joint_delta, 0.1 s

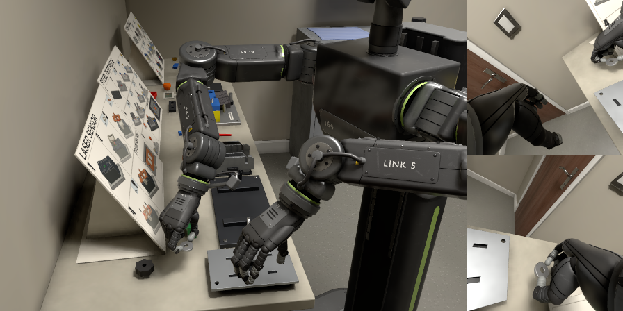R joints 95 22 -113 98 56 -46 65, 543 18 59, 0 0 -100, 87 50 0, 13, tips 14 21 91, 14 56 92, 5 37 56, -8 35 50, -18 34 45. L joints 117 65 -119 126 63 -61 65, 489 232 162, 0 0 -100, -100 7 0, 56, tips 13 -5 105, 17 -74 105, 3 -73 105, -10 -74 102, -23 -76 91. Torso joints 688. Base. Camera 777 691 644, -41 -79 -47, -89 46 0

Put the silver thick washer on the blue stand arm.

R528541505558512482499498t500501499i500498499m500500500r500500499l500500500 L476428514459495504541501t500500500i500501500m500501500r500500500l500500500 B500500500
